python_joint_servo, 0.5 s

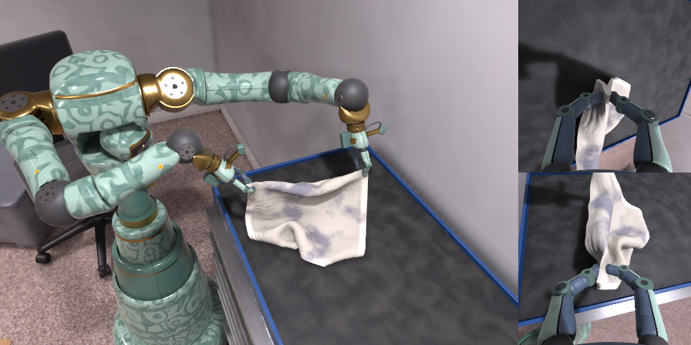R joints 82 -9 -73 89 61 -64 101, 340 265 1086, 20 70 -68, 98 -15 13, 1, tips 0 -7 94, 0 5 93. L joints 42 82 -16 82 -103 89 -11, 381 504 1085, 37 9 -92, 93 -10 37, 1, tips 0 8 94, 0 -4 92. Torso joints 412. Camera 904 80 1646, -71 25 -66, 35 94 -2
right.servo_j([1.431, -0.157, -1.277, 1.556, 1.073, -1.113, 1.769])
right.gripper.move(0.001)
right.move_thumb(0.000, -0.007, 0.094)
right.move_index(0.000, 0.005, 0.093)
left.servo_j([0.733, 1.431, -0.276, 1.434, -1.794, 1.555, -0.197])
left.gripper.move(0.001)
left.move_thumb(0.000, 0.008, 0.094)
left.move_index(0.000, -0.004, 0.092)
torso.move(0.412)

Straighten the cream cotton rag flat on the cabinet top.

right.servo_j([1.583, -0.119, -1.160, 1.471, 0.994, -1.026, 1.751])
right.gripper.move(0.000)
right.move_thumb(0.000, 0.017, 0.076)
right.move_index(0.000, -0.026, 0.063)
left.servo_j([1.033, 1.322, -0.245, 1.464, -1.999, 1.549, -0.112])
left.gripper.move(0.000)
left.move_thumb(0.000, -0.018, 0.074)
left.move_index(0.000, 0.026, 0.064)
torso.move(0.410)
